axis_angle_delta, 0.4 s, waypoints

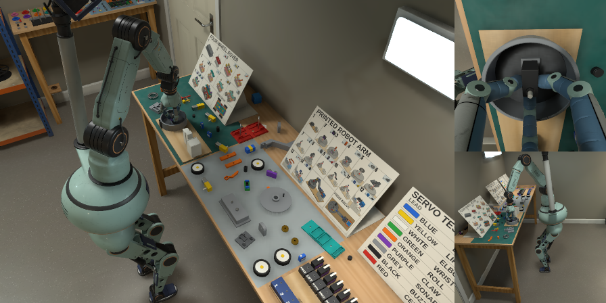R 317 262 897, -1 5 -100, 86 -51 -3, 18, tips 0 -18 146, 15 8 146, -14 7 146. Base. Camera -110 -1071 2008, 34 63 -70, 88 -48 -1

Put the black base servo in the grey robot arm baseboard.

position: -0.1 0.0 0.7; gripper: 0.3; thumb: 0.1 1.3 -0.6; index: -1.5 -1.3 -1.0; middle: 0.8 -0.6 -0.4
